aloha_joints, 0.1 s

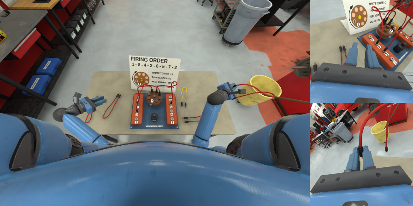R joints 20 -5 126 -40 -56 -120, 482 -492 298, 57 -78 -26, -80 -44 -41, 14. L joints 53 -1 115 67 -105 110, 431 349 223, 66 -61 -44, -68 -73 0, 23. Torso joints 806. Base. Head 0 63. Camera 93 0 832, 45 0 -89, 0 -100 0
[0.920, -0.013, 2.001, 1.178, -1.832, 1.913, 0.24, 0.354, -0.094, 2.205, -0.701, -0.985, -2.096, 0.14, 0.806, 0.000, 0.000, 0.000, 0.000, 1.099]

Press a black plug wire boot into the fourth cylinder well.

[0.921, -0.013, 2.001, 1.178, -1.832, 1.913, 0.24, 0.353, -0.095, 2.205, -0.702, -0.984, -2.095, 0.00, 0.806, 0.000, 0.000, 0.000, 0.000, 1.099]
